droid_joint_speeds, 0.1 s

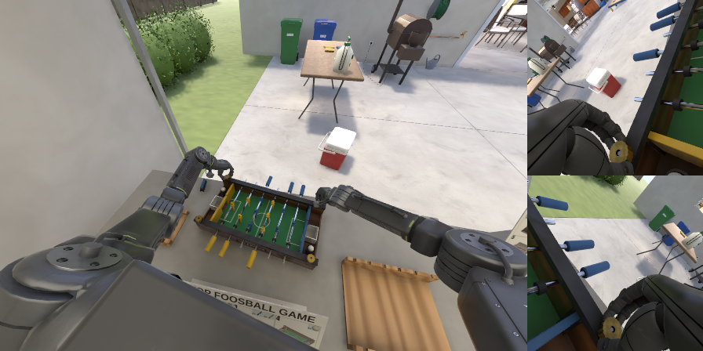R joints 66 19 -102 67 43 -35 54, 604 -44 99, -1 0 -100, 93 38 -1, 18, tips 12 23 104, 20 52 105, 5 54 105, -8 36 47, -18 36 43. L joints 32 30 -3 50 58 -61 -56, 589 404 101, 0 0 -100, -87 50 0, 19, tips 12 -23 104, 20 -54 105, 6 -55 105, -9 -35 47, -18 -35 43. Torso joints 860. Base. Camera 129 32 747, 62 24 -75, 36 -93 0

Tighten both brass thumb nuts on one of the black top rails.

[0.00, 0.00, 0.00, 0.00, 0.00, 0.00, 0.00, 0.96, 0.000, 0.000, 0.000, 0.000, 0.000, 0.000, 0.000, 0.000, 0.000, 0.000, 0.000, 0.000, 0.000, 0.000, 0.000, -0.27, -0.02, 0.06, 0.45, -0.40, 0.23, 0.92, 0.77, 0.001, 0.021, 0.000, 0.000, -0.022, 0.001, 0.000, -0.021, 0.001, -0.010, 0.008, 0.000, 0.000, 0.000, 0.000, 0.000, 0.000, 0.000, 0.00]
